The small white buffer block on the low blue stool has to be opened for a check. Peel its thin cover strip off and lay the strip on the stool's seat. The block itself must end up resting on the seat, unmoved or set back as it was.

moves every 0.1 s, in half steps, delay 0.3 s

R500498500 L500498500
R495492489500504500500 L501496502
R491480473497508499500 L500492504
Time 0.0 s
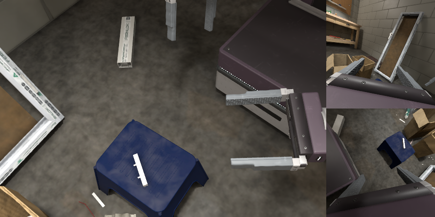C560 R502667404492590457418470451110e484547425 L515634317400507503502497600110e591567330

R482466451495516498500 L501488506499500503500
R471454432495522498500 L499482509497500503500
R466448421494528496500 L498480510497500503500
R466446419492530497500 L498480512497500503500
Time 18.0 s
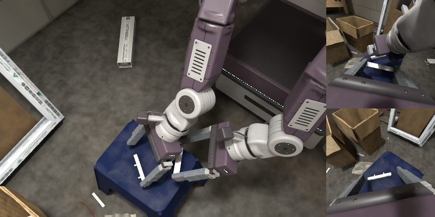C560 R463703329443580480467500594110e520603382 L490694327421561507516510598091e565595338

R495482519 L493518499500500480500
R496486517 L494518502501500482500
R496486517 L494516502500502485500
R494486516 L496514500500502485500
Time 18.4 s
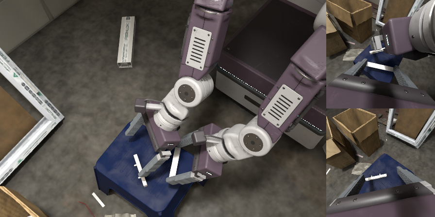C560 R463698333443580480467500594110e519594383 L487700327435576509519505598091e562596342

R494486516 L496514500500500485500
R494486518 L496516502501500487500
R493484518 L496516502501500487500
R490484522 L498520501500500489500
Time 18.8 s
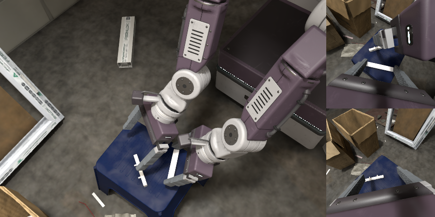C560 R461695337443580480467500594110e518590384 L486704327445583510521503598091e560600344

R488482523 L499522498499500492500
R489484524 L497522499
R488484523 L498518501
R492488517 L501512502500500500500
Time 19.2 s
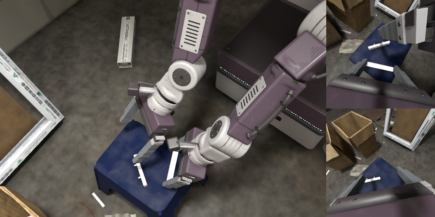C560 R460692341443580480467500594110e516586386 L485708327453588510521500598091e559606346

R496492510 L501506502500500500519
R498496505 L500500500
hold
hold
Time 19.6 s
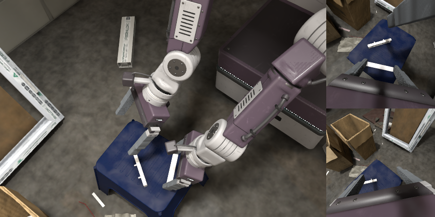C560 R457689344443580480467500594110e514582388 L485712327454588510521500598091e559613347

hold
hold
L504490500
L510480498
L520460496
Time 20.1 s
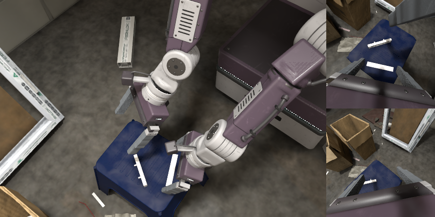C560 R457689345443580480467500594110e514582388 L485712327454588510521500598110e559613347

L528440495
L536422493
L541414494
L534424494
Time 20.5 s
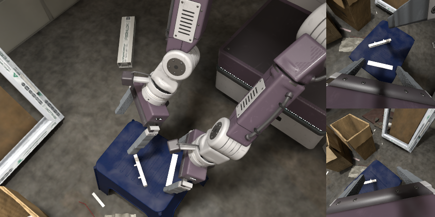C560 R457689345443580480467500594110e514582388 L487708326454588510521500598110e559606346

L524444496
L514472498
L507490501
hold
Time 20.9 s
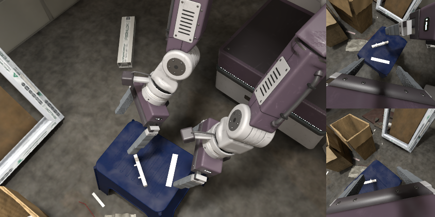C560 R457689345443580480467500594110e514582388 L494691325453588509521501598110e562586344

hold
hold
hold
L500498500
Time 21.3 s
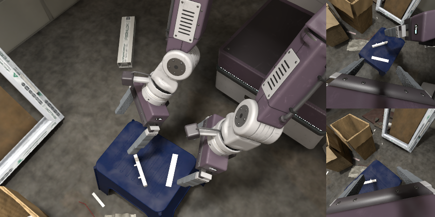C560 R457689345443580480467500594110e514582388 L496688324454588510521500598110e563582344

hold
hold
hold
hold
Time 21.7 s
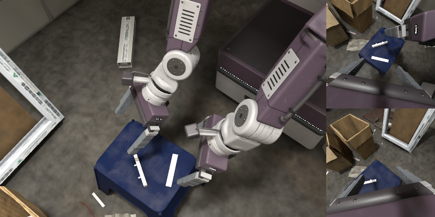C560 R457689345443580480467500594110e514582388 L496688324454588510521500598110e563582344

hold
hold
hold
hold
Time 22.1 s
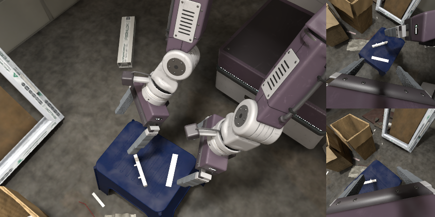C560 R457689345443580480467500594110e514582388 L496688324454588510521500598110e563582344

done
